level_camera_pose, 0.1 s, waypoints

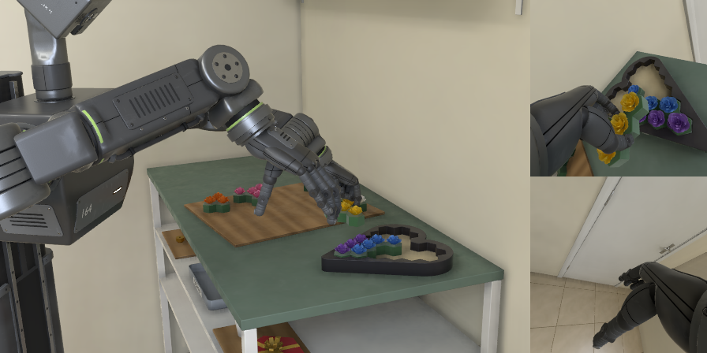R 30 295 838, 0 100 0, 97 0 -24, 81, tips 13 -10 103, 18 89 104, 3 89 105, -11 90 102, -24 88 86. L 156 496 1406, 0 100 0, -99 0 -13, 18, tips 13 -18 104, 12 -60 105, 5 -38 52, -8 -35 47, -18 -35 42. Base. Camera 603, -1 28 96, 100 4 0
R507574460500600500597500476081t500500500i500500500m500500500r500500500l500500500 L539624602500600500401500487018t500500500i500500500m500500500r500500500l500500500 B500500500

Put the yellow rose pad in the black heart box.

L545624596500600500405500469004t502481495i503518495m500500501l500501501
